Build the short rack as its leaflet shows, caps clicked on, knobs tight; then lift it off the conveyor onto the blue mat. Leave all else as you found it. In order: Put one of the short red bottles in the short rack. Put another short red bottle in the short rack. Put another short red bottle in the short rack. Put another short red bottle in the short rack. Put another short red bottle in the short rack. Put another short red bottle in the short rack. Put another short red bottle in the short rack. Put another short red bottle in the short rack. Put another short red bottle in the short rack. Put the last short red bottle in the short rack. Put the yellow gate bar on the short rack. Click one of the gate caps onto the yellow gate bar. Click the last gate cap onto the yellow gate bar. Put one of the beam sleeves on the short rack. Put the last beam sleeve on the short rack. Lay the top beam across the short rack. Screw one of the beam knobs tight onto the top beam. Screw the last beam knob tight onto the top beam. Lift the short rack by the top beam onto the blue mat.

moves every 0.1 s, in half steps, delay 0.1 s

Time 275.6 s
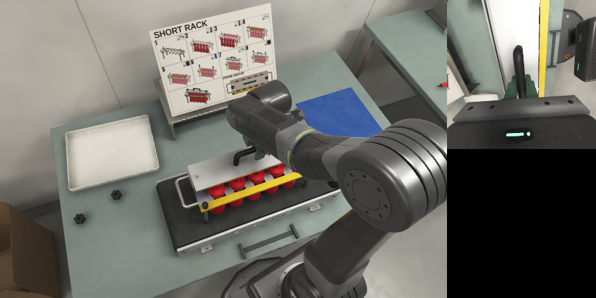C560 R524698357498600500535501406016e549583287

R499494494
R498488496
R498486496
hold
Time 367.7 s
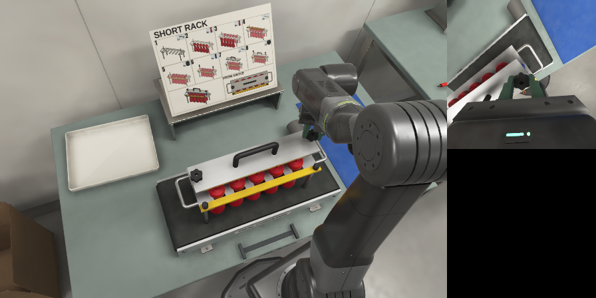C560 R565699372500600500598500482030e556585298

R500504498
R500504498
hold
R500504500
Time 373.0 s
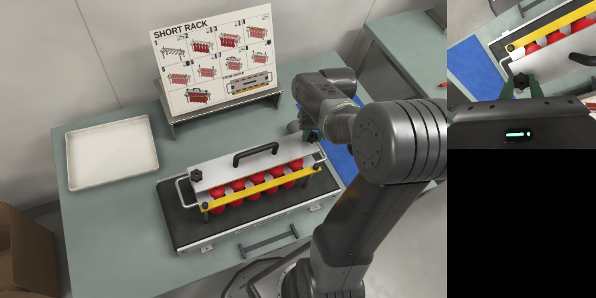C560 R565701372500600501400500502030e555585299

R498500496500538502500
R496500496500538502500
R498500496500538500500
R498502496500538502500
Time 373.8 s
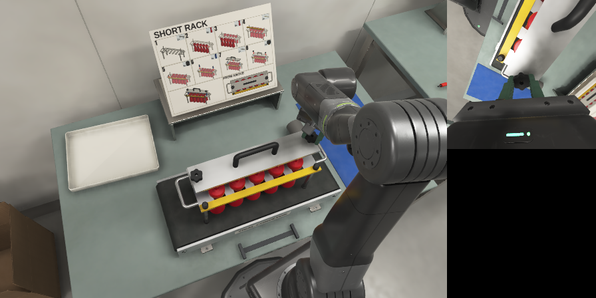C560 R565701372500600501418500557030e555585299

R496500496500538502500
R496500496500538502500
R496500496500540502500
R496500496500540502500
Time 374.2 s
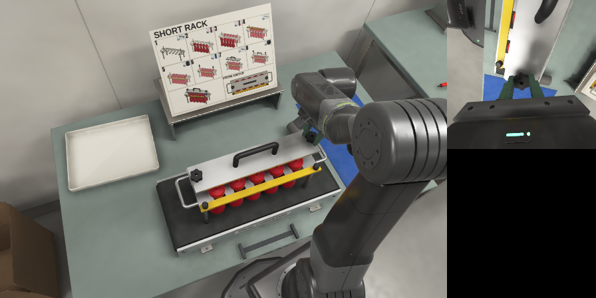C560 R565701372500600500438500578030e555585299

R496500496500538502500
R496500496500538502500
R496500498500538502500
R496500498500538502500
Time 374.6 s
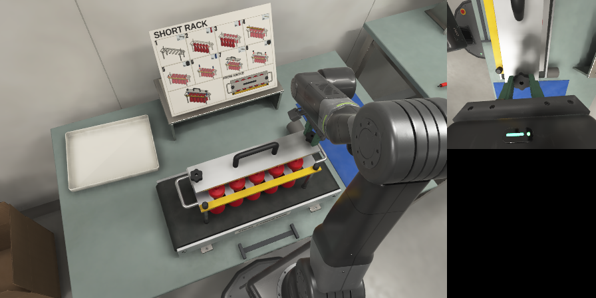C560 R565701372500600500464500593030e555585299

R496500498500538502500
R496500498500538502500
R496500498500538502500
R496500498500538502500
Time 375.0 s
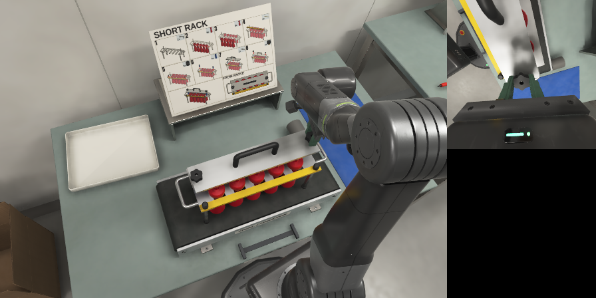C560 R565701372500600500492500600030e555586299

R496500498500538502500
R496500498500538502500
R496500498500538502500
R496500498500538502500
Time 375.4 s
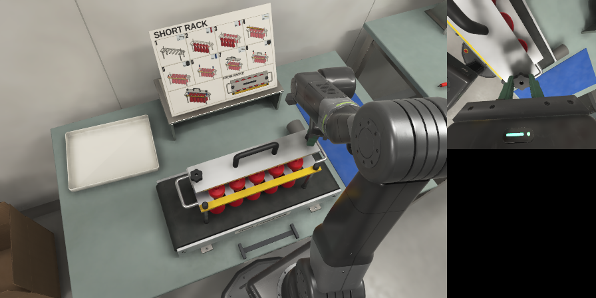C560 R565701372500600500521500598030e555586300

R496498498500540502500
R496498498500540502500
R496500498500538502500
R496500498500538502500
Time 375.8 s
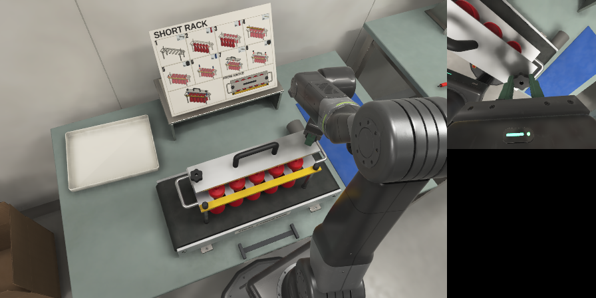C560 R565701372500600500549500587030e555586300

R496500498500538502500
R498500498500538502500
R498502498500538502500
R498502498500538500500
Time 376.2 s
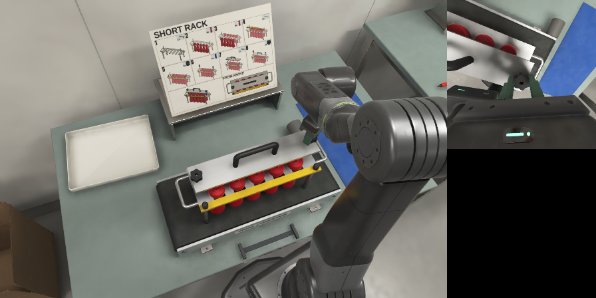C560 R565701372500600500572500570030e555586300

R498502498500538500500
R498502498500538502500
R498502500500530502500
R498502500500522500500
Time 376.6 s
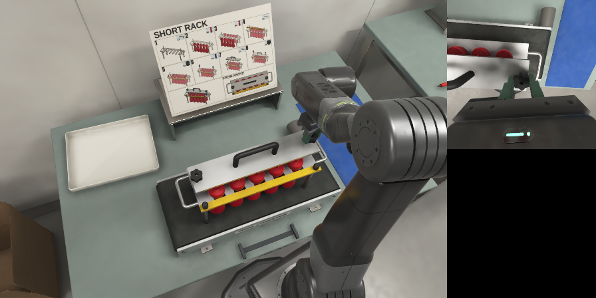C560 R565701372500600500589500546030e555586300

hold
hold
hold
R498502500502500502517
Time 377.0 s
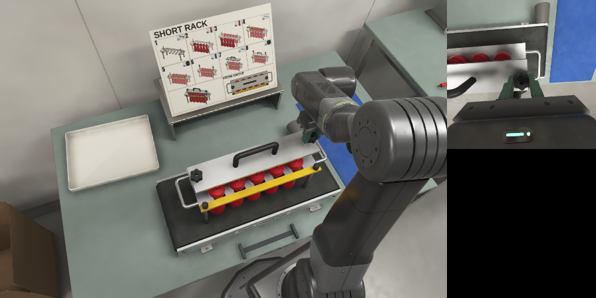C560 R565701372500600500593500537030e555586300

hold
R498502500500500500500
hold
R500500496500490500500
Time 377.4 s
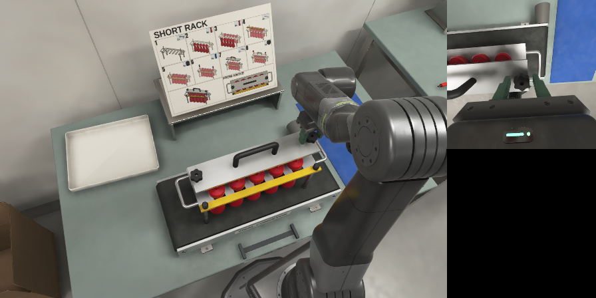C560 R564702372500600500593500537047e555586300

R503502494500476500500
R503502494500464500500
R500500496500454500500
R498500498502438500500
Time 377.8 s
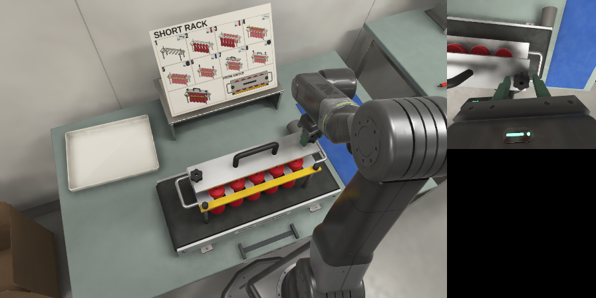C560 R565702372500600500583500555047e555586300

R498500498502416500500
R498498498500402500500
R500498500500398500500
R500498500500398500500
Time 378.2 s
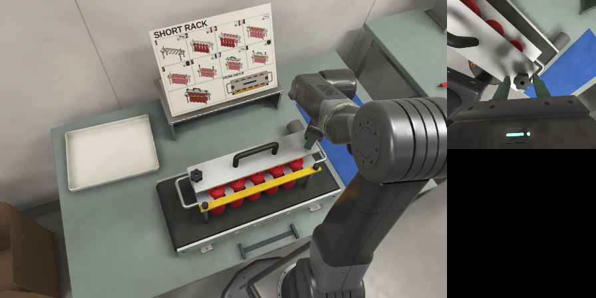C560 R565702372500600500533500594047e555586300

R500498500500396500500
R500498500500396500500
R500500498500398500500
R498500498500398500500
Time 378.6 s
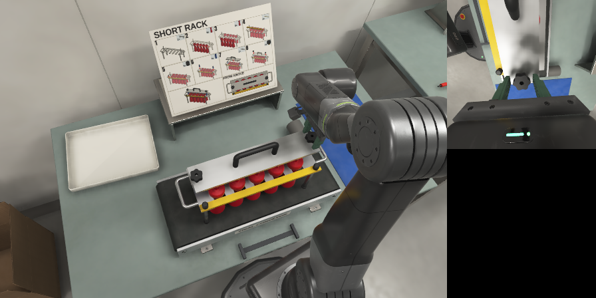C560 R565702372500600500457500590047e555586300

R498500498500396500500
R500498498502396500500
R500498498502398500500
R500500498500398500500
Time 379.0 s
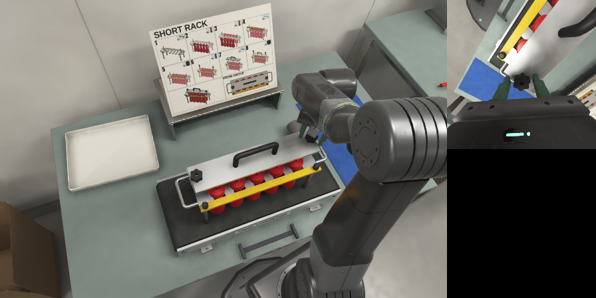C560 R565702372499600501406499533047e555586300

R500500498500396500500
R500500498500396500500
R500500498500398498500
R500500500502398498500
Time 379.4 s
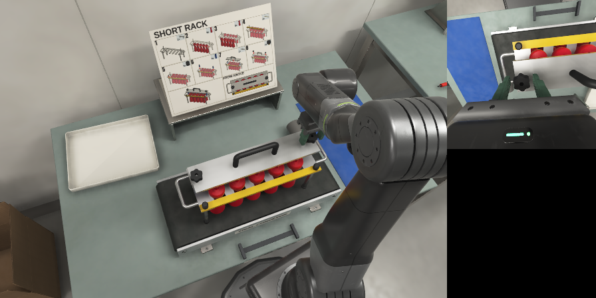C560 R565702372499600500410499457047e556586300

R498500498502398500500
R498498498500396500500
R500498498500396500500
R500498498500398500500
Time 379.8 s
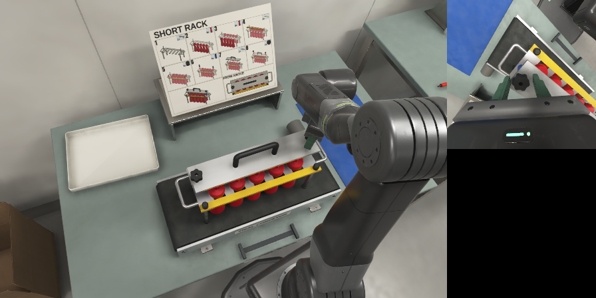C560 R565702372499600500467500406047e555586300

R498498498500398500500
R498498498502396500500
R498500498502396500500
R500498498500410500500
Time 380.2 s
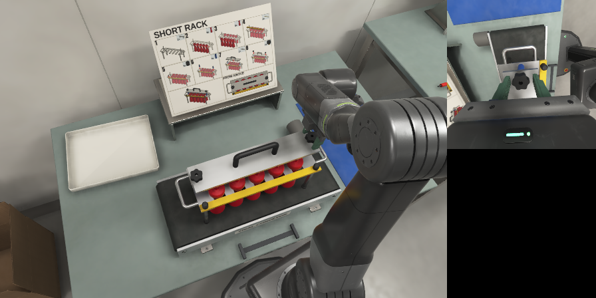C560 R565702372499600500543500410047e555586300

R500498500500430500500
R500498500502456500500
R498500498500480500500
hold
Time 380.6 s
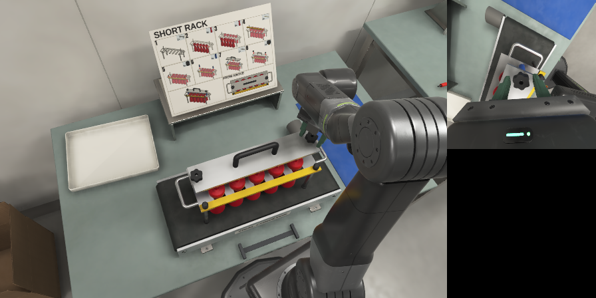C560 R565702372499600500578501438047e555586300

hold
hold
R500498498502502500460
R500498500502502500460
R500498498500500500460
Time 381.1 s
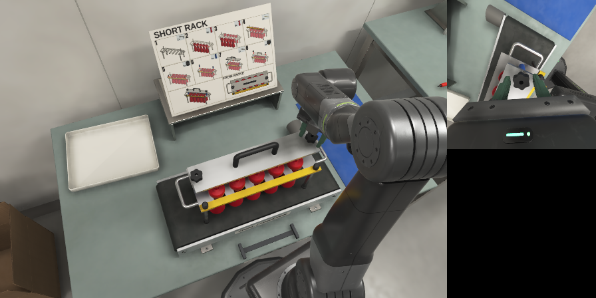C560 R565702372499600500579501438047e555586300

hold
R500500498500500498460
R500500498500500498490
R500500498500508500490
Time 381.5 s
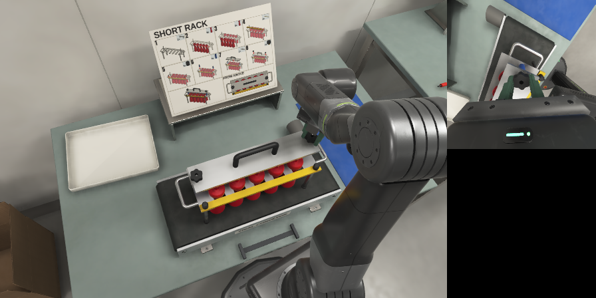C560 R564702372499600500579500438031e555586300

R500500498500524500490
R500500498500544500500
R500500498500562500500
R502500498500574500500
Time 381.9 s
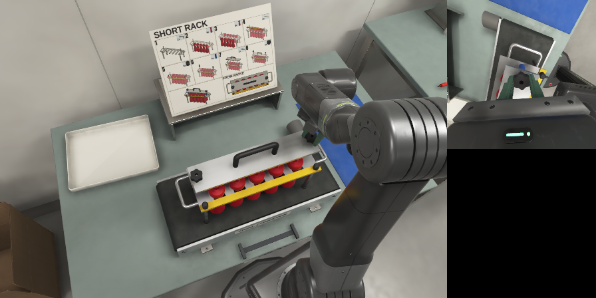C560 R564702372499600500566501425030e555586300

R502500496500576500500
R502500496500576500500
R502500496498576500500
R502500496498578500500
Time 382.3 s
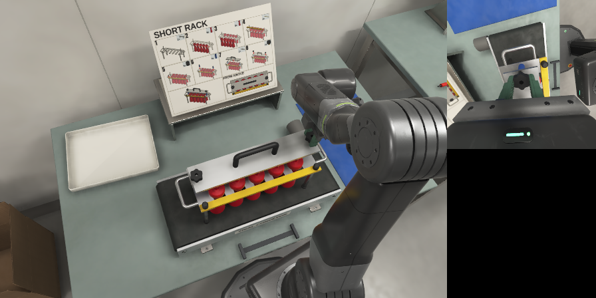C560 R564702372499600501516501401030e555586300

R505500494500578500500
R505500494500576500500
R502500496498576500500
R502500496498576502500
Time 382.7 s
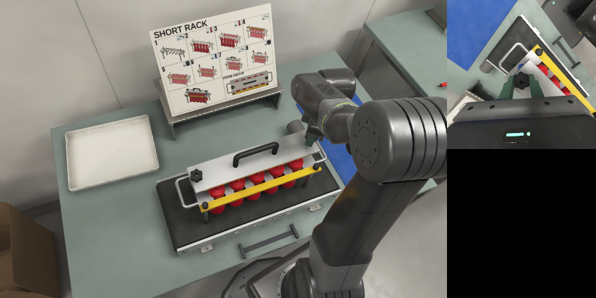C560 R564702372500600501459501409030e555586300

R503500494500576502500
R503500494498578500500
R503500494498578502500
R503500494500576502500
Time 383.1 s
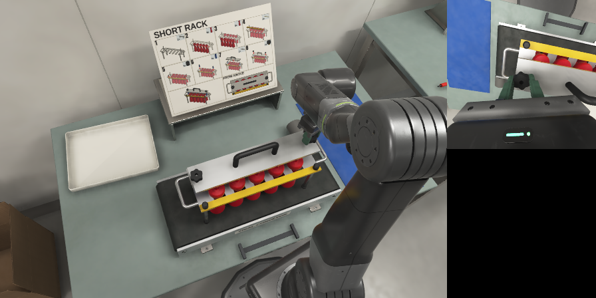C560 R565702373500600501415500447030e555586300

R503498494498576502500
R501498494498578502500
R501498494500578502500
R501498494500576502500
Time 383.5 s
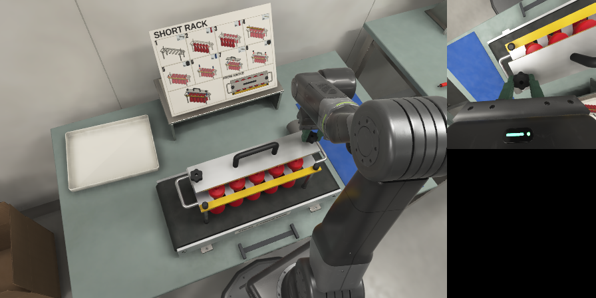C560 R565702373500600501400500502030e555586300

R501498494498576502500
R499500494500576502500
R499500494500576502500
R499500494500578502500
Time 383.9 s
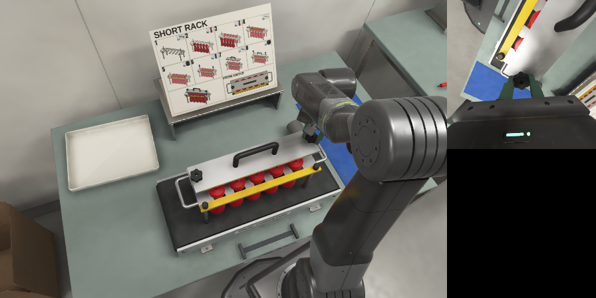C560 R565702372500600501417500556030e555586300

R496500496500578502500
R496500496500576502500
R496500498500576502500
R496498498500576502500
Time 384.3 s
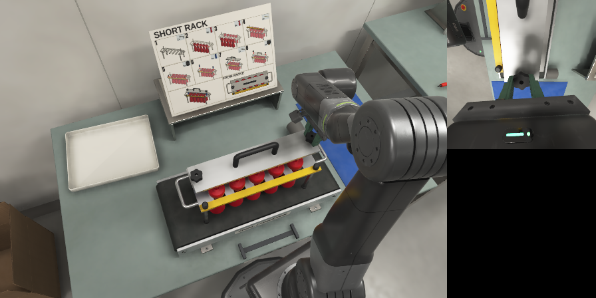C560 R565702372500600500462500593030e555586300

R496500498500576502500
R496500498500578502500
R496500498500578502500
R496500498500576502500
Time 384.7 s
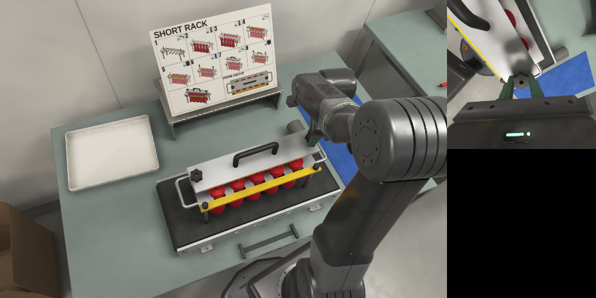C560 R565702372500600500519500598030e555586300

R496500500500576502500
R496500500500576502500
R496500500502576502500
R496500500502568502500
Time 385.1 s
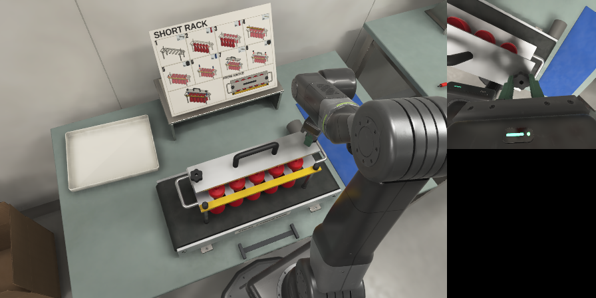C560 R565702372500600500570500572030e555586300

R498500500500554502500
R498498500500534502500
R498498502502514500500
hold
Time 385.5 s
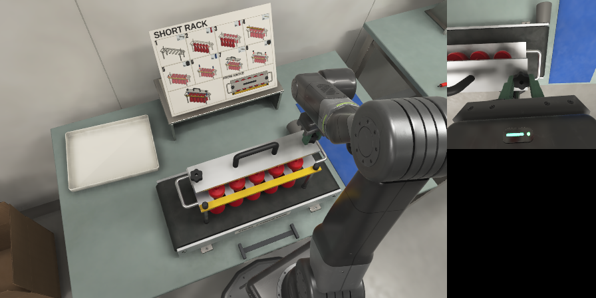C560 R565702372500600500592500538030e555586300

hold
R498498502502500502517
hold
hold
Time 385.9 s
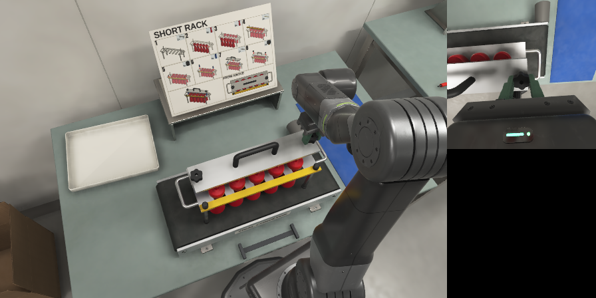C560 R565702372500600500593500537030e555586300

hold
hold
R500500498
R500500498500496500500
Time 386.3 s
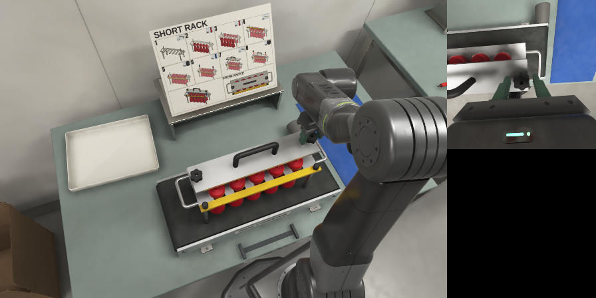C560 R565702372499600500593501537047e555586300

R500500498500484500500
R500500498500470500500
R500500496500458498500
R500500496500448498500
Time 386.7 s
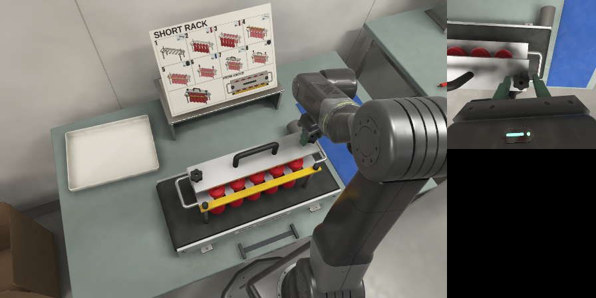C560 R565702372499600500586501551047e556586300

R498500498500428500500
R498500500500408500500
R498500500500398500500
R498498500500398500500
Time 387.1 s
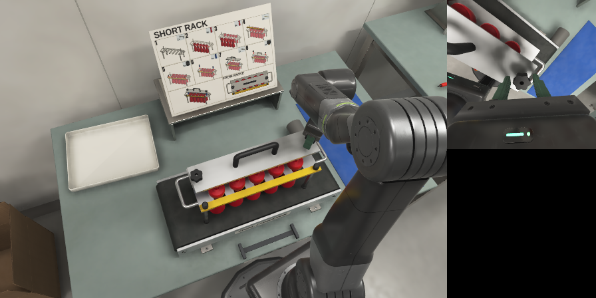C560 R565702372500600500542500591047e555586300

R500498498500398500500
R500498498500396500500
R500498498500396500500
R500500498500398500500
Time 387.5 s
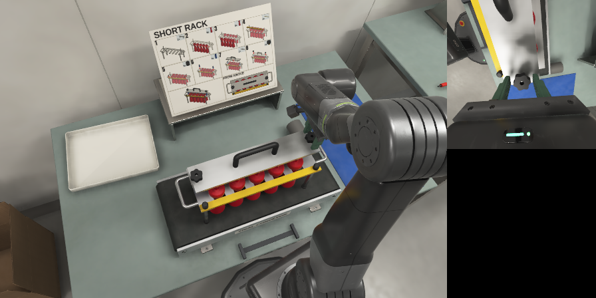C560 R565702372500600500466500594047e555586300

R500500498500398500500
R500500500500396500500
R500498500500396500500
R500500498500398500500
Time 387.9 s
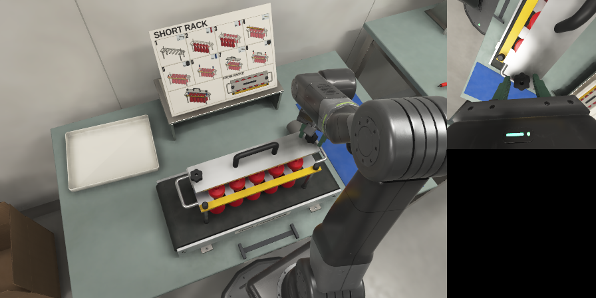C560 R565702372500600500409500542047e555586300

R500500498500398500500
R500498498500396500500
R498498498502396500500
R498498500502398500500
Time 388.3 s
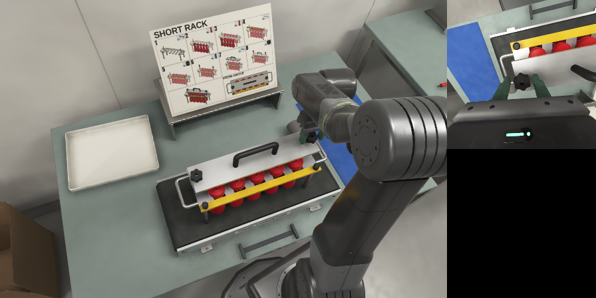C560 R565702372500600500406500466047e555586300

R500498500500398500500
R500498500500398500500
R500500498500396500500
R500500498500396498500
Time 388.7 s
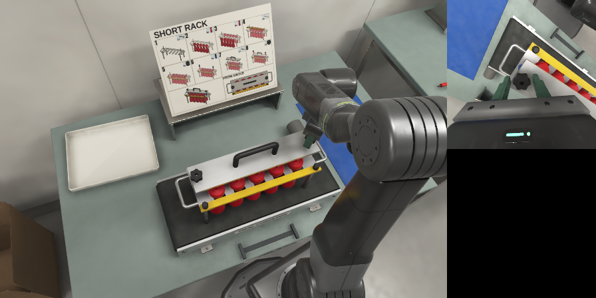C560 R565702372499600500457500410047e556586300

R498500498502398498500
R498500498502398500500
R498498498500396500500
R500498498500400500500
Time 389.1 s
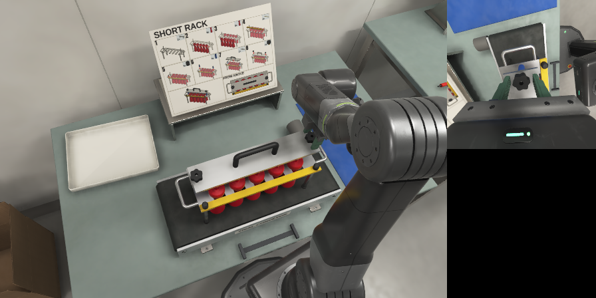C560 R565702372500600500534500406047e555586300

R500498498500420500500
R500500498500442500500
R500500498500468500500
hold
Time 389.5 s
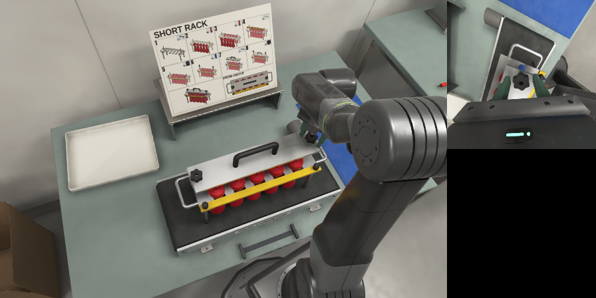C560 R565702372500600500578500437047e555586300

hold
R498498498500500500460
R498498498500500500460
R500498500502500500460
R500500500
R500500498500500500468
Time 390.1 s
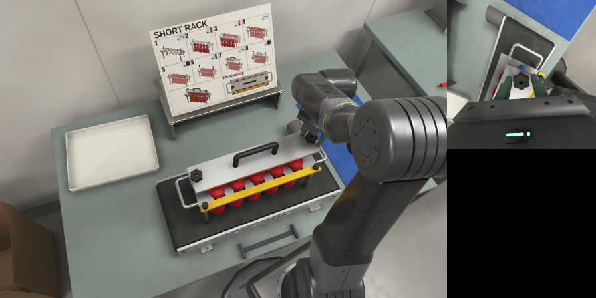C560 R565702372499600500579500438032e555586300

hold
R500500498500504500500
R500500498500516500500
R500500496500534500500
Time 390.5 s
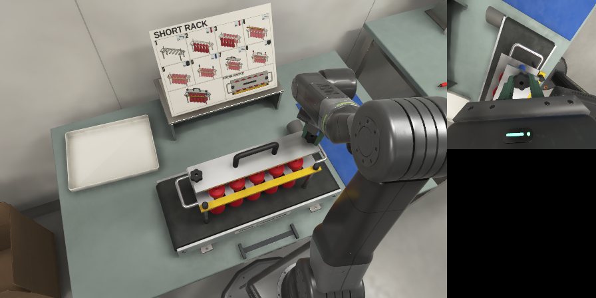C560 R565702372499600500577501436031e555586300

R500500496500554500500
R500502496500568500500
R500502496498576500500
R502502496498578500500
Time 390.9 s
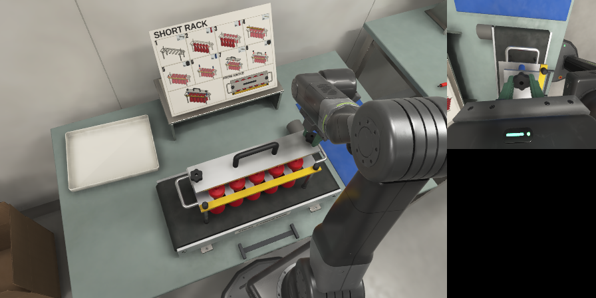C560 R565702372500600500544501410031e555586300

R502502496500578500500
R502500496500576500500
R502500496498576500500
R502500496498578500500
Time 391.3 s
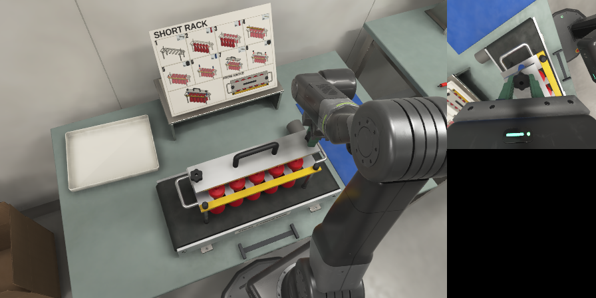C560 R565702372500600501487500401031e555586300

R500500496500578500500
R500500496500578502500
R500500496500578502500
R500500496500576502500
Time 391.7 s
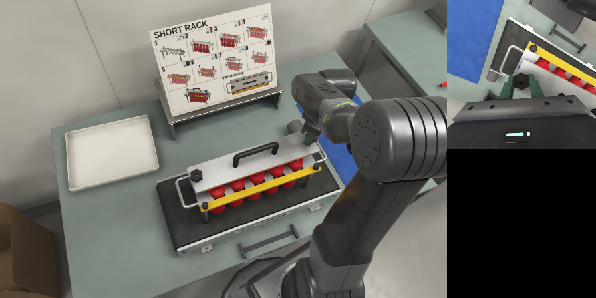C560 R565702372500600501434500425031e555586300

R500500496500576502500
R500500496500578502500
R500500496500578502500
R500500496500578502500
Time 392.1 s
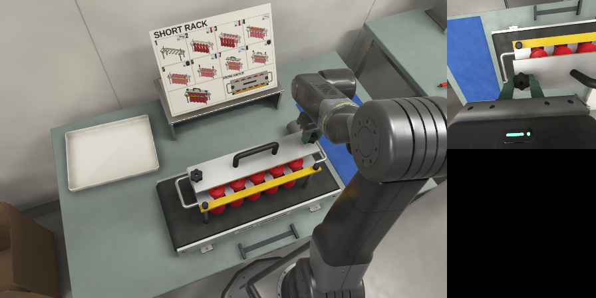C560 R565702372500600501404500473031e555586300

R500500496500578502500
R500500496500578502500
R500500496500576502500
R500500496500576502500
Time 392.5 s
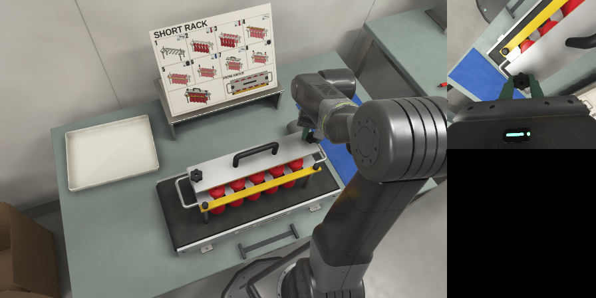C560 R565702372500600501405500530031e555586300

R500500496500578502500
R500500496500578502500
R500500498500578502500
R500500498500578502500
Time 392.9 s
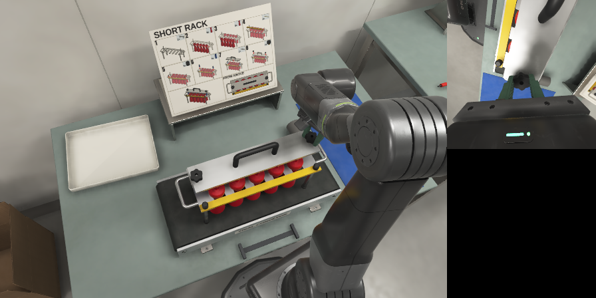C560 R565702372500600500437500578031e555586300

R500500498500576502500
R500500498500576502500
R500500498500576502500
R500500498500576502500
